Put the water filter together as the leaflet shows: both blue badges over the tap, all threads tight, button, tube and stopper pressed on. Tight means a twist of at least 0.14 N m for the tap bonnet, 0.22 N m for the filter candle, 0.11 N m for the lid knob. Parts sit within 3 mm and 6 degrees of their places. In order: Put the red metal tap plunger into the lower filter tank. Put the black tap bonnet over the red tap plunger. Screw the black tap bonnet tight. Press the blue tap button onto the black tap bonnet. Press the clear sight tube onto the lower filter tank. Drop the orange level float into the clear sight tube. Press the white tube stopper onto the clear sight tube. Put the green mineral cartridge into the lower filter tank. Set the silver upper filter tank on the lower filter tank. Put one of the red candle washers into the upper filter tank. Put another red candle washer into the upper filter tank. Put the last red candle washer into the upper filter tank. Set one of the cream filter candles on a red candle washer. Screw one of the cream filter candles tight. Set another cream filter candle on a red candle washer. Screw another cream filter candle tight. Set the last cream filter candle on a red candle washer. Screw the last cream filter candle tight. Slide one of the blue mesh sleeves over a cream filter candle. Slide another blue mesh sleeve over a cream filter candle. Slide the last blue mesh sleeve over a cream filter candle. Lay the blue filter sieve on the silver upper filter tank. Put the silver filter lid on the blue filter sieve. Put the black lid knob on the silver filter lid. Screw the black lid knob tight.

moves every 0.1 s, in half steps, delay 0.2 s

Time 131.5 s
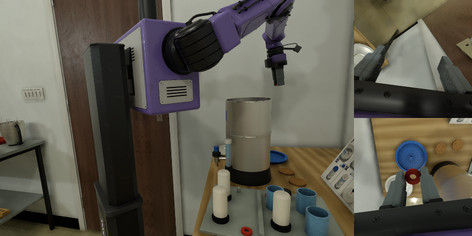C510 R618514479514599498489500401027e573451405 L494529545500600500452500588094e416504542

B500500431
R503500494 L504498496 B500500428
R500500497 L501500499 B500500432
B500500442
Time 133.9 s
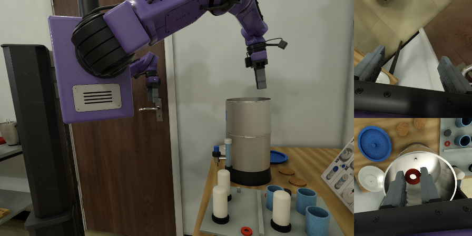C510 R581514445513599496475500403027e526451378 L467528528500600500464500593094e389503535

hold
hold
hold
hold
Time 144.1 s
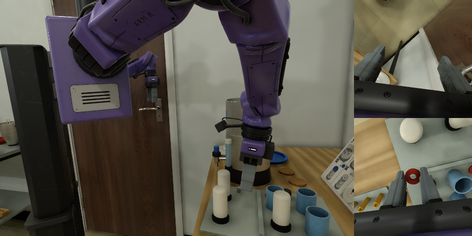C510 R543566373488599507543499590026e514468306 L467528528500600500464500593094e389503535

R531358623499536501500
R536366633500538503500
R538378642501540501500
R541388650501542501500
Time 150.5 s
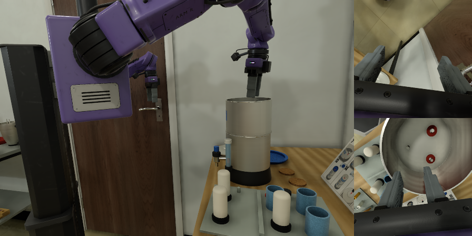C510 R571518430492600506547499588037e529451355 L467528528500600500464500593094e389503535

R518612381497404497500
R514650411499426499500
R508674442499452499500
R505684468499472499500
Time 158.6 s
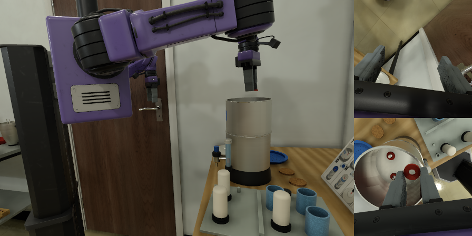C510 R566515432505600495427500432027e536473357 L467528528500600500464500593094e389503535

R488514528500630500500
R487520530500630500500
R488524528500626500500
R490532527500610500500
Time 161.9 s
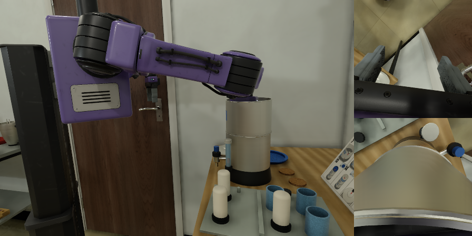C510 R563554441496600494417500556027e534501366 L467528528500600500464500593094e389503535

hold
hold
hold
hold
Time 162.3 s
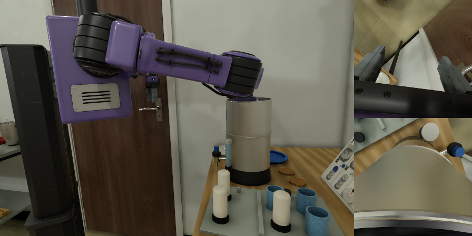C510 R563554441496600494417500556035e534501366 L467528528500600500464500593094e389503535

hold
R499470499
R499438499
R500390500
R499358499500498500500
R494334491500488500500
R483328480500472500519
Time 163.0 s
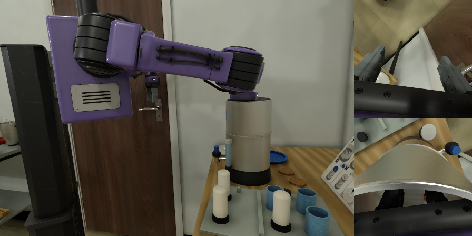C510 R563545441496600494417500556035e536495365 L467528528500600500464500593094e389503535

R469352460501442499500
R455390443503412500500
R445442427503390500500
R440486419503380500500
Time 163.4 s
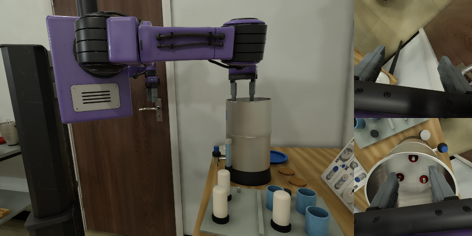C510 R560521438498600495409500542054e537480360 L467528528500600500464500593094e389503535

R437526416503376503500
R436554417503374503500e485526397
R434578419503372503500
R434598419503372503500
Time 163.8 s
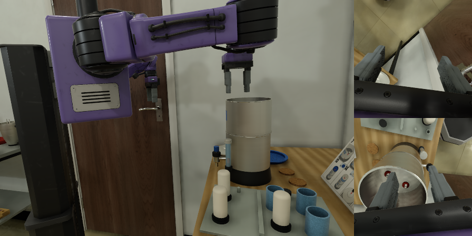C510 R552517426501600496402501482054e536479345 L467528528500600500464500593094e389503535

R434618419501374504500
R436636420501380504500
R444654432501396504500
R455666446501418504500
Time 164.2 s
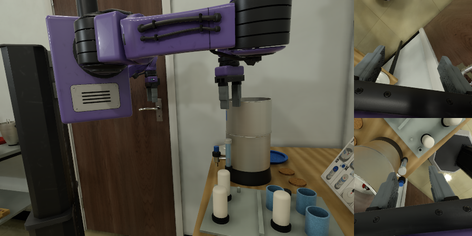C510 R542532414502600499434500425054e531486330 L467528528500600500464500593094e389503535

R469668466500448503500
R483660483500472503500e485566490
R493632493e490556498
R497600497
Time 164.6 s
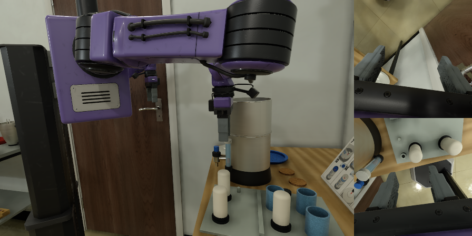C510 R536557406500600500471500404054e527494323 L467528528500600500464500593094e389503535

R499560499
R500530500501500499500
hold
hold
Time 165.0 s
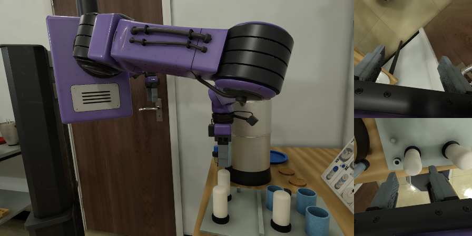C510 R535572405499600500474499403054e527500324 L467528528500600500464500593094e389503535

R500500500
hold
R500504500
R500520500
R499540501
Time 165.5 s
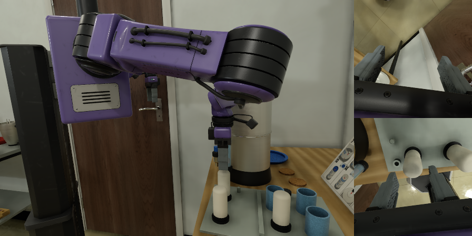C510 R535573405500600500474500403054e526500323 L467528528500600500464500593094e389503535

R499550501
R499548501
R500532500
R500518500
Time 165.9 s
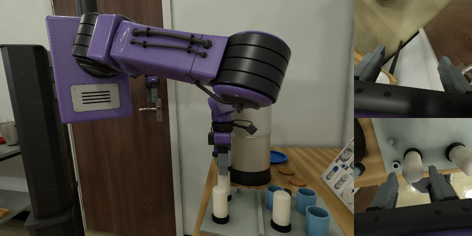C510 R535579405500600500474500403054e526502325 L467528528500600500464500593094e389503535

hold
hold
hold
R500500500500500500481
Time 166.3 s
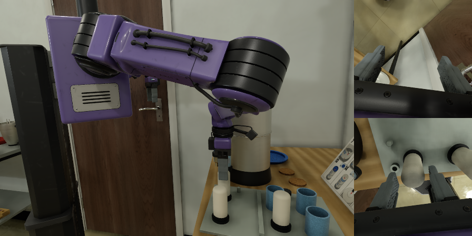C510 R535581405500600500474500403054e526503325 L467528528500600500464500593094e389503535

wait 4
R500500500500500500496
hold
hold
R500468500
R500434500
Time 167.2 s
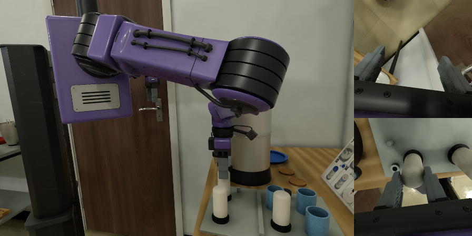C510 R535581405500600500474500403039e526503325 L467528528500600500464500593094e389503535

R501384501
R500348500
R500322500e504432482
R499310499
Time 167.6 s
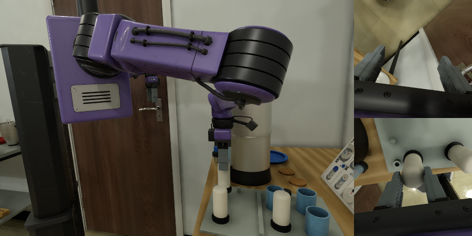C510 R535568406500600500474501403039e527498323 L467528528500600500464500593094e389503535

R499306499
R501304501
R511306511499496501500
R527308524499492501500
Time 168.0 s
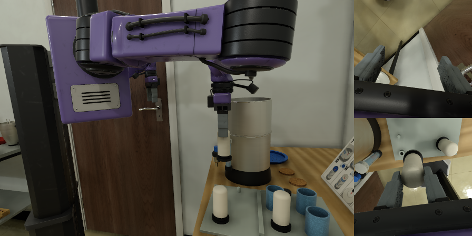C510 R535540405500600500474501403039e527486322 L467528528500600500464500593094e389503535

R549320544500486500500
R572336564500480500500
R597362584500474500500
R616390601500468500500
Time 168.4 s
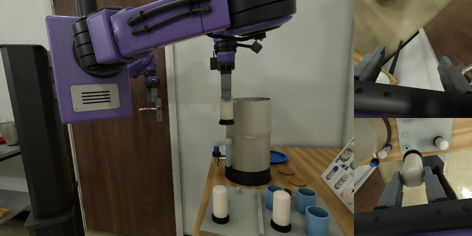C510 R541512410500600500479500402039e530473329 L467528528500600500464500593094e389503535

R631430613501464499500e520448643
R640468620501462499500
R639516619501462496500
R633560610500464497500
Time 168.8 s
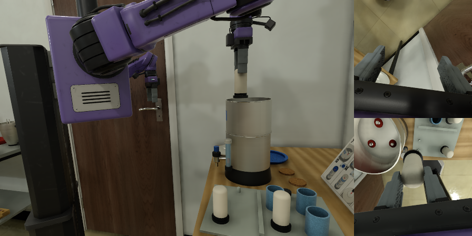C510 R559498426498600500497500400039e533463349 L467528528500600500464500593094e389503535

R608602590501472496500
R581626566501478496500
R549624539
R525602517
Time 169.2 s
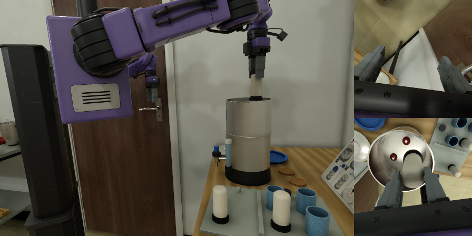C510 R577509442499600499513500401039e534467372 L467528528500600500464500593094e389503535

R510566504
R503536500
hold
hold
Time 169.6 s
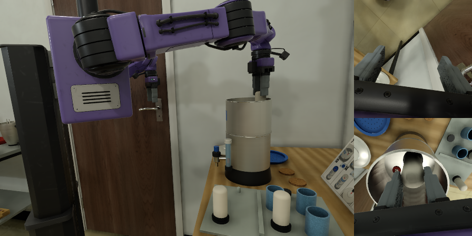C510 R580522444500600500516500401039e534473374 L467528528500600500464500593094e389503535

hold
hold
hold
R499504499
R499508499
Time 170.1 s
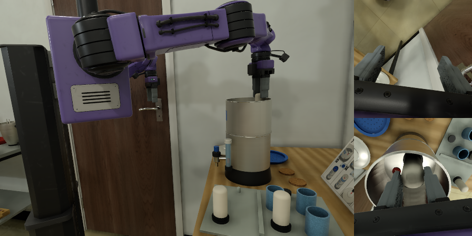C510 R580523444500600500516500401039e534474374 L467528528500600500464500593094e389503535

R499512499
R500512497
R500514497
R499514496
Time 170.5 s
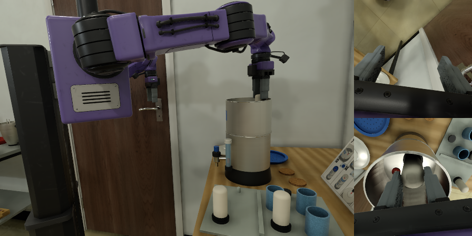C510 R580524444500600500516500401039e535475374 L467528528500600500464500593094e389503535

R499514499
R499512499
R500512500
R499512499
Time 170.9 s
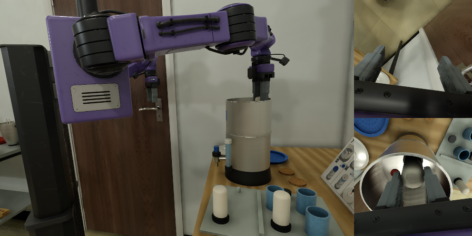C510 R580526444500600500516500401039e535476373 L467528528500600500464500593094e389503535

R499514499
R499514499
R500512500
R500510500
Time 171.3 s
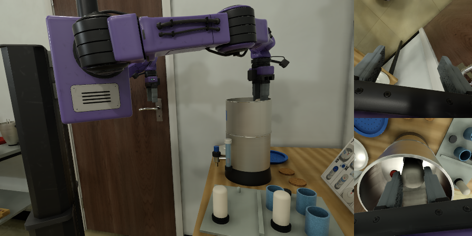C510 R580528444500600500516500401039e535477373 L467528528500600500464500593094e389503535

R500508500
R500508500
R500510500
R500510500
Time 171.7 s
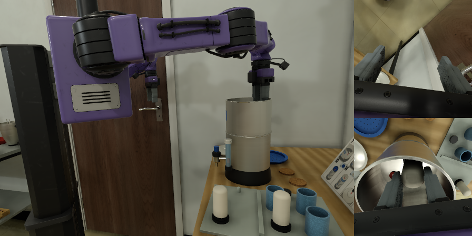C510 R580530444500600500516500401039e535478373 L467528528500600500464500593094e389503535

R500514500
R500500500
hold
hold
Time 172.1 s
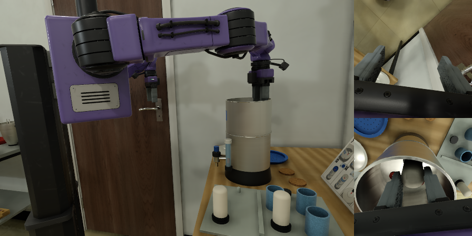C510 R580530444501600500516500401039e535478373 L466528528500600500464500593094e389503535

hold
hold
hold
R500482500
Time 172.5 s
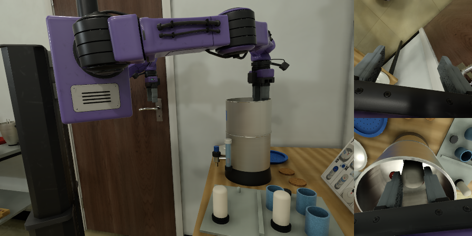C510 R580530444500600500516500401039e535478373 L467528528500600500464500593094e389503535

R500466500
R500454500
R497452500
R497464500
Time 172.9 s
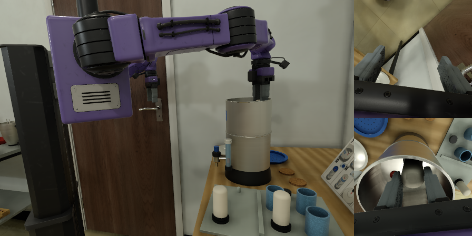C510 R580527444500600500516500401039e535476373 L467528528500600500464500593094e389503535

hold
hold
hold
hold
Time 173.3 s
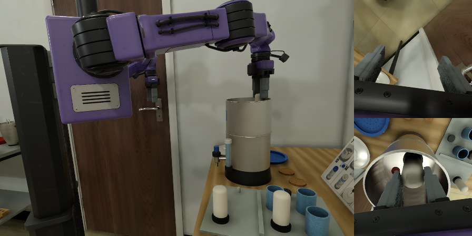C510 R580523444500600500516500401039e534474373 L467528528500600500464500593094e389503535

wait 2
R500504500
R501508499
R501512499
R499514499
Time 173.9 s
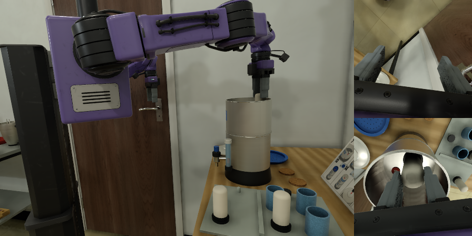C510 R580523444500600500516500401039e534474373 L467528528500600500464500593094e389503535

R499514499
R499514499
R500514500
R500514500
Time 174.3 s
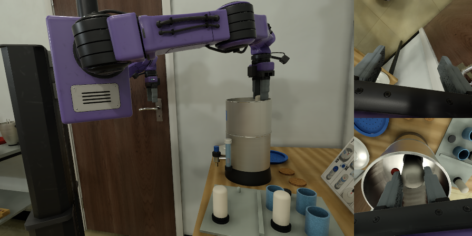C510 R580525444500600500516500401039e535475373 L467528528500600500464500593094e389503535

R500514500
R500514500
R499514499
R499514499
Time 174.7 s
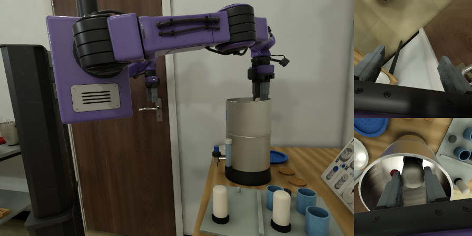C510 R580527444500600500516500401039e535476373 L467528528500600500464500593094e389503535

R499512499
R500512500
R500512500
R500512500
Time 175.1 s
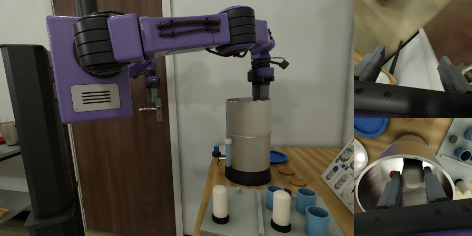C510 R580530444500600500516500401039e535477373 L467528528500600500464500593094e389503535

R500512500
R500498500
hold
hold
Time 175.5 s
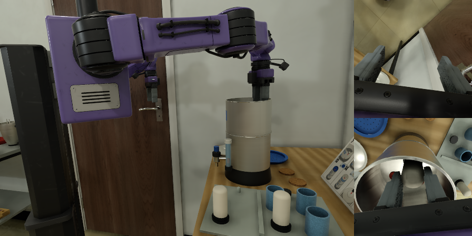C510 R580530444501600500516500401039e535478373 L466528528500600500464500593094e389503535

hold
hold
hold
R499482499
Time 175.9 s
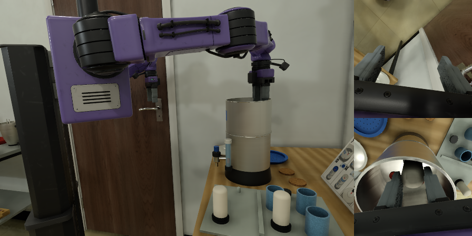C510 R580530444500600500516500401039e535478373 L467528528500600500464500593094e389503535

R500468500
R500454500
R499454499
R499464499
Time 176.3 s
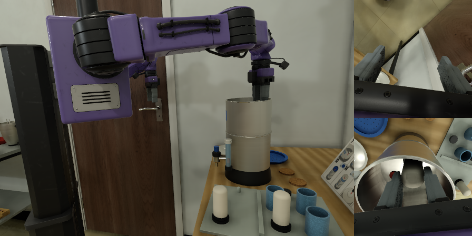C510 R580528444500600500516500401039e535476373 L467528528500600500464500593094e389503535

hold
hold
hold
hold
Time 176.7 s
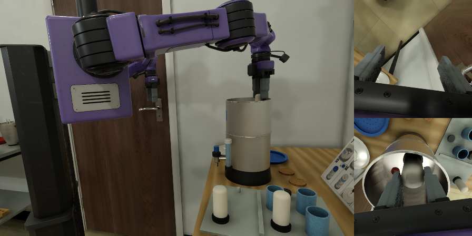C510 R580523443500600500516500401039e535474373 L467528528500600500464500593094e389503535

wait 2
R499502501
R499508501
R499512501
R499514501
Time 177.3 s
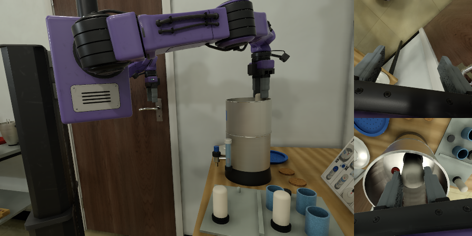C510 R580523444500600500516500401039e534474373 L467528528500600500464500593094e389503535

R500514500
R500514500
R500514500
R500514500
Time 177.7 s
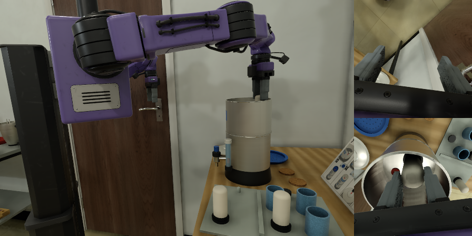C510 R580525444500600500516500401039e535475373 L467528528500600500464500593094e389503535

R500514500
R500514500
R500514500
R499514499
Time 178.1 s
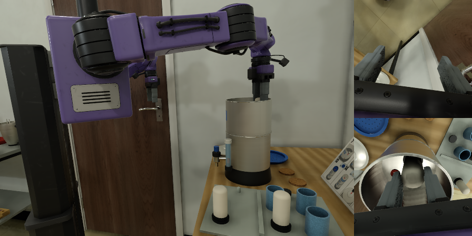C510 R580527444500600500516500401039e535476373 L467528528500600500464500593094e389503535

R499512499
R499512499
R499512501
R499512501
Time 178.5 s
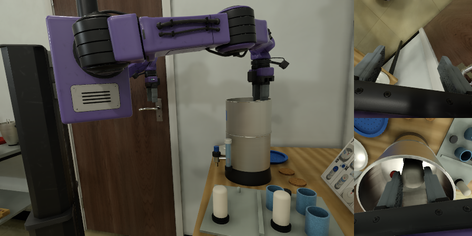C510 R580529444500600500516500401039e535477373 L467528528500600500464500593094e389503535

R499512501
R500500500
hold
hold
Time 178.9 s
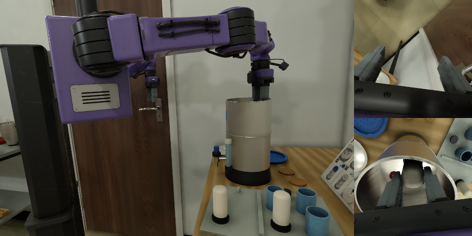C510 R580530444501600500516500401039e535478373 L466528528500600500464500593094e389503535

hold
hold
hold
R500482500
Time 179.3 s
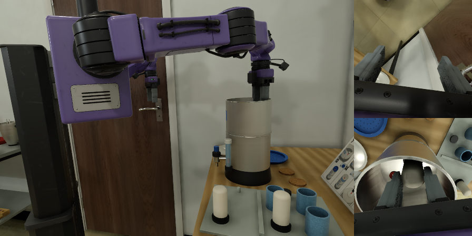C510 R580530444500600500516500401039e535477373 L467528528500600500464500593094e389503535

R500466500
R500454500
R497452500
R497464500
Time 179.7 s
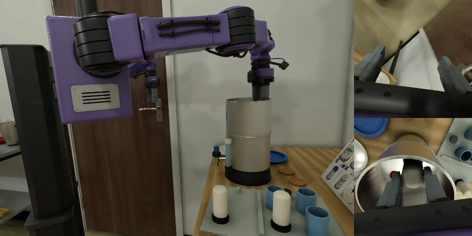C510 R580528444500600500516500401039e535476373 L467528528500600500464500593094e389503535

hold
hold
hold
hold
